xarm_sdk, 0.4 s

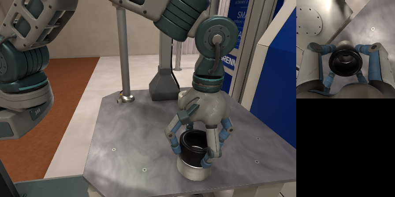R 640 -245 75, 0 0 -100, 0 100 0, 82, tips 0 -50 157, 50 0 157, 0 50 157, -50 0 157. Camera 477 -564 380, 11 88 -45, 99 -13 -1
arm.set_servo_cartesian([640.4, -244.6, 75.2, 180.0, 0.0, -180.0])
arm.set_gripper_position(433)
arm.move_thumb(0.0, -50.3, 156.7)
arm.move_index(50.1, 0.0, 157.2)
arm.move_middle(0.0, 50.3, 157.4)
arm.move_ring(-50.0, 0.0, 157.2)

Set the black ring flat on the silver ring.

arm.set_servo_cartesian([640.6, -244.6, 75.2, 180.0, 0.0, -180.0])
arm.set_gripper_position(492)
arm.move_thumb(0.0, -58.9, 156.9)
arm.move_index(58.6, 0.0, 157.4)
arm.move_middle(0.0, 58.7, 157.3)
arm.move_ring(-58.4, 0.0, 157.2)
